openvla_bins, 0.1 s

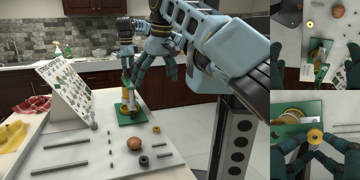R -33 -88 779, 5 94 34, -15 -33 93, 24, tips 18 -20 130, 19 20 131, -19 4 129, -19 -8 129. L 64 -43 509, -6 84 54, -93 15 -33, 112, tips 18 66 131, 19 -66 131, -19 -67 131, -19 66 131. Base. Camera 377, -4 -94 -34

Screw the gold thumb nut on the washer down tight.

128 128 127 129 142 133 19 128 128 128 128 128 128 128 128 128 128 128 128 128 128 128 128 128 128 255 128 128 128 128 128 128 128 128 128 128 128 128 128 128 128
